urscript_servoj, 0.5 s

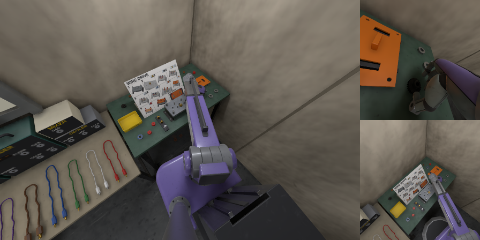R joints 23 77 139 -38 -78 96, 578 -347 22, 0 0 -100, -36 -93 0, 25, tips 16 17 106, 16 78 105, 7 36 87, -8 32 78, -18 32 70. Torso joints 713. Base. Camera 16 139 826, 45 -23 -86, -46 -89 0
servoj([0.4062, 1.3426, 0.139, -0.6624, -1.3670, 1.6762])
rq_move(187)
set_thumb([0.016, 0.017, 0.106])
set_index([0.016, 0.078, 0.105])
set_middle([0.007, 0.036, 0.087])
set_ring([-0.008, 0.032, 0.078])
set_little([-0.018, 0.032, 0.070])
set_torso([0.713])
set_base([0.000, 0.000, 0.0000])

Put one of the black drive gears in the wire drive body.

servoj([0.4070, 1.3062, 0.146, -0.6671, -1.3379, 1.6986])
set_little([-0.018, 0.032, 0.071])
